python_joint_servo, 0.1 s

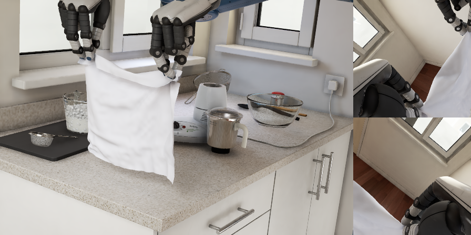R joints -12 69 27 102 72 -70 0, 617 -690 328, 0 0 -100, 100 5 0, 0, tips 21 56 178, 34 72 178, 9 72 179, -15 61 80, -31 59 72. L joints 82 -15 -87 78 47 -78 68, 626 -419 327, 0 0 -100, -88 47 0, 0, tips 21 -55 178, 34 -71 178, 9 -73 179, -14 -61 79, -31 -60 72. Torso joints 620. Camera 1674 309 532, -81 -54 -24, -57 82 8
right.servo_j([-0.210, 1.207, 0.463, 1.786, 1.260, -1.213, -0.008])
right.gripper.move(0.000)
right.move_thumb(0.021, 0.056, 0.178)
right.move_index(0.034, 0.072, 0.178)
right.move_middle(0.009, 0.072, 0.179)
right.move_ring(-0.015, 0.061, 0.080)
right.move_little(-0.031, 0.059, 0.072)
left.servo_j([1.422, -0.265, -1.514, 1.368, 0.816, -1.364, 1.180])
left.gripper.move(0.000)
left.move_thumb(0.021, -0.055, 0.178)
left.move_index(0.034, -0.071, 0.178)
left.move_middle(0.009, -0.073, 0.179)
left.move_ring(-0.014, -0.061, 0.079)
left.move_little(-0.031, -0.060, 0.072)
torso.move(0.620)

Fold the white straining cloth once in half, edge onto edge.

right.move_thumb(0.022, 0.071, 0.173)
right.move_index(0.033, 0.068, 0.177)
right.move_middle(0.008, 0.065, 0.175)
left.move_thumb(0.022, -0.069, 0.173)
left.move_index(0.032, -0.065, 0.176)
left.move_middle(0.008, -0.065, 0.175)
left.move_ring(-0.014, -0.062, 0.079)
